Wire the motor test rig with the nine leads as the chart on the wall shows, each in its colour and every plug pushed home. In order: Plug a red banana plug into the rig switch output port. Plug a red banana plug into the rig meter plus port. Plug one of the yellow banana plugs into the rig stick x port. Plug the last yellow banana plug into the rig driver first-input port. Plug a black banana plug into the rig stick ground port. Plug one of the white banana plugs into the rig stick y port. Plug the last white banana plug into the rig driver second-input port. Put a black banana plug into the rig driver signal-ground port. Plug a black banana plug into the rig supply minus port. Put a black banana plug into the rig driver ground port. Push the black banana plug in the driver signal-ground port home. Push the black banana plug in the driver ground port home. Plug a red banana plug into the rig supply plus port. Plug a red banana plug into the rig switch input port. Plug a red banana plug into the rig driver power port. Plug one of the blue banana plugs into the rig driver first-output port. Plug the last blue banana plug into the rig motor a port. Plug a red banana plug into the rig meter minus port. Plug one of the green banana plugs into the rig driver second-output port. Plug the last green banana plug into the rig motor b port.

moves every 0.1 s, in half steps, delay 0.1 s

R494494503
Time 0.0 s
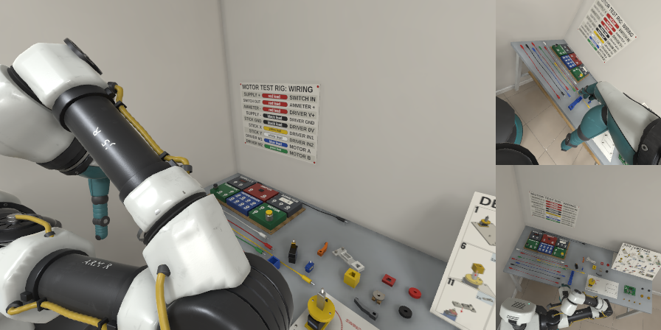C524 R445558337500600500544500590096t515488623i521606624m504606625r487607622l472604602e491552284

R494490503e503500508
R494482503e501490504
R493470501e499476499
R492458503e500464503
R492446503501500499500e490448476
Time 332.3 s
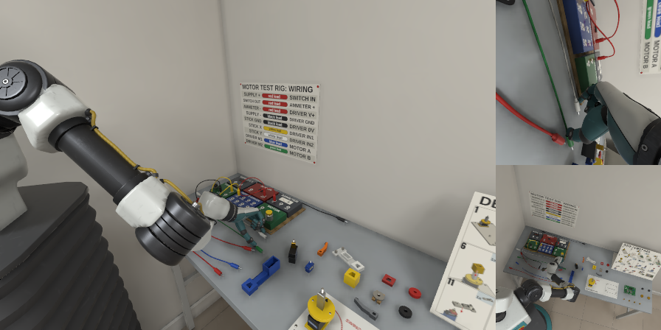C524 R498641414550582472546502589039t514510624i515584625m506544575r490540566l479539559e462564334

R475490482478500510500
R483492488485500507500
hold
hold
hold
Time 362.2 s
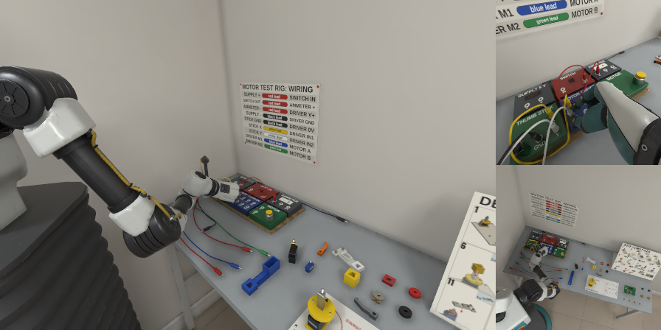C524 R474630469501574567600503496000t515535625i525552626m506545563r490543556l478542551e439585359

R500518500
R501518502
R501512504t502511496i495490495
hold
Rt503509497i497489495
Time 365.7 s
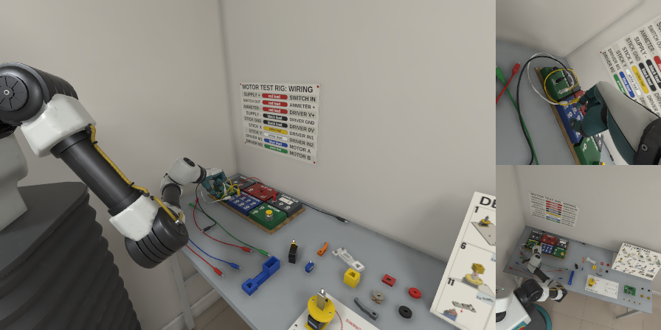C524 R462619457537592513522477595012t515528624i515567626m506544574r490541566l479539559e447580347

R481504521485466481500
R482506522485466481500
R482508519485466481500
R482510519484466480500
R485516517485468481500
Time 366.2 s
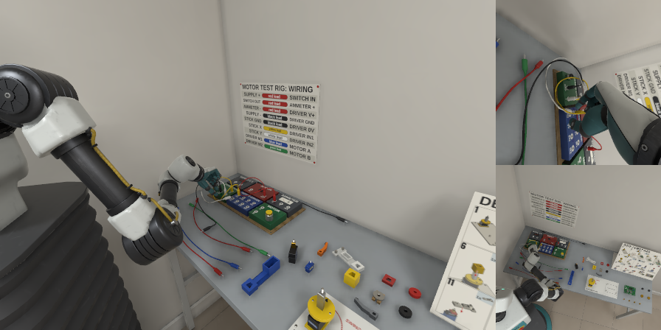C524 R458621462547587513491490599012t515528624i515567626m506544574r490541566l479539559e442583352

R487528516486474486500
R490530510491482492500
R494518505
hold
R497496500500500500500
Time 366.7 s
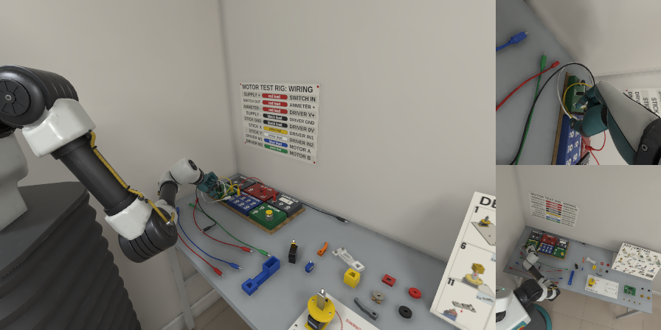C524 R456626465553584514475499597012t515528624i515567626m506544574r490541566l479539559e438585356

hold
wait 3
R489508509500514497500t500504500i500495500
R480518516501526494500
R474528519499534493500
R477530516500534490500t500503500i501495499
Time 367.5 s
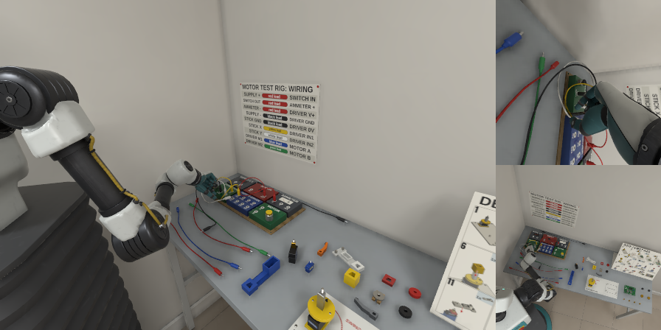C524 R454628466556583509485500599007t515531624i515563626m506544574r490541566l479539559e432588359

R486532511501534492500t500501500i500499500
R491534508501534492500i500501500
R497530503501530494500
R497522503501522494500
R498510501500512497500
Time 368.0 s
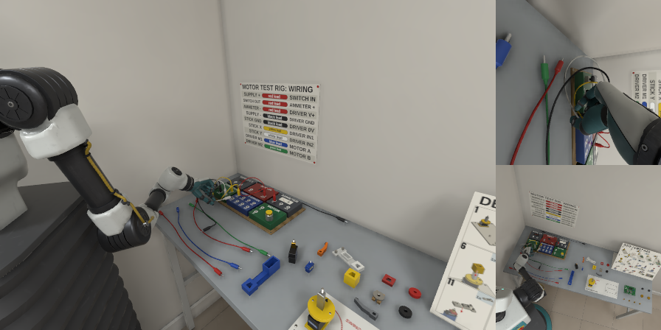C524 R452637468561579492514500599005t515533624i516562626m506544574r490541566l479539559e416591369

hold
hold
hold
R499498498t499504500i500495500
R499500498
Rt500504500i501495500
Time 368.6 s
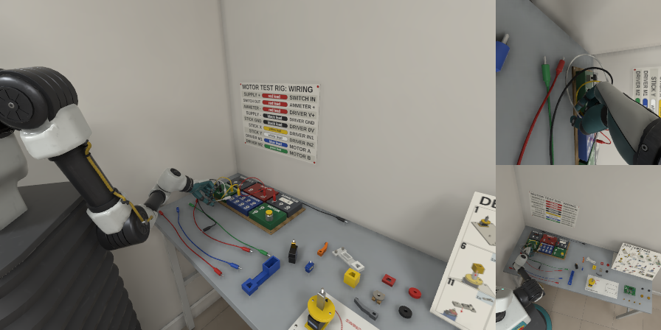C524 R452638468561579490516500599002t515535624i516560626m506544574r490541566l479539559e415591370

Rt500504500i501494500
Ri501494500
Rt500504500i501493499
Rt500505500i501492498
R496496498
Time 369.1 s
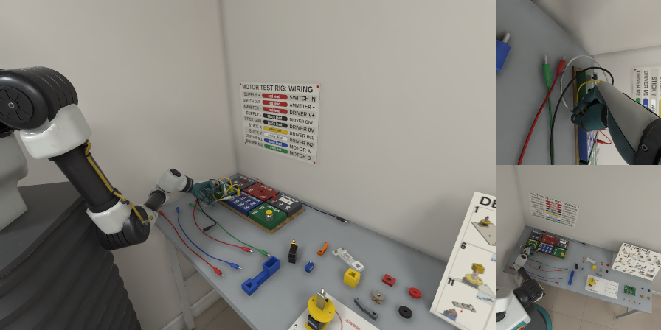C524 R452638468561579490516500599000t515538625i517553626m506544574r490541566l479539559e415591370

R488494492t500505500i500497499
R477492480t501507498i501492498m500499499r500500499
R465488469500498500500t501511496i502488496m500500497r500500497l500500497
R459488459
R461490452500496500500i502489496m500500497r500500497
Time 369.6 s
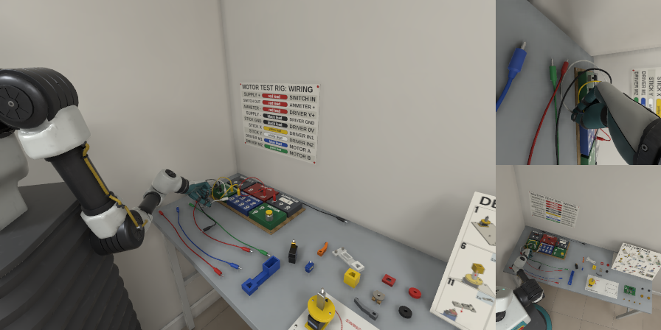C524 R446636463561579491515499599000t515540625i517550625m506544572r490541564l479539557e412592364

R471498449m500500497r500500497l501501498
R494512454m500500497l501501498
R514524463499498498500m500500497r500500497l501501498
R526528474m500500497l500500498
R523520487m500500497r500501497l500500498
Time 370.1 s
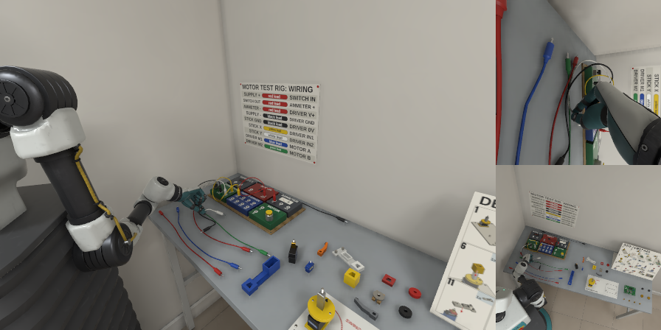C524 R445639453561579492513500599000t515540625i517550625m506544568r490541560l479541554e411592355

R513510494m500500497l500500498
Rm500500497r500501498l500501498
Rm500501498r499501498
Rm500501498
Rr500501499
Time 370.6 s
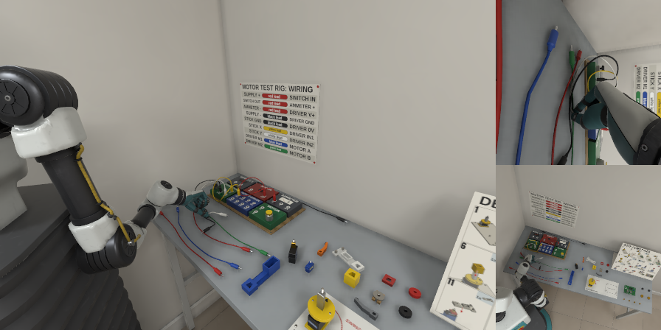C524 R447641452561579492513500599000t515540625i517550625m506545563r490542556l478541551e414592354

Rr500501499
hold
Rt500504498i500497499m500499503r500500502l500500501
Rt500492499i499509500m500498507r500499504l501497503
Rt500485500i498519501m500500508r500498508l501497506
Rt500484500i498519500m500501507l500499506
Rt500489500i499517499r500499505l500500505
Rt500496500i500511498
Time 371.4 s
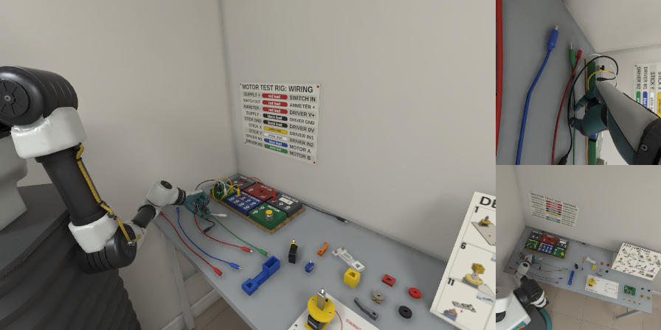C524 R447641452561579492513500599012t515528624i515565626m506544571r490541563l479539557e414592354

Ri500507499m500499501r500500502
Ri500500501m500499501r500500501
Ri500496501m500499502
R497496500i500495501
R500480500503500500500i500496500
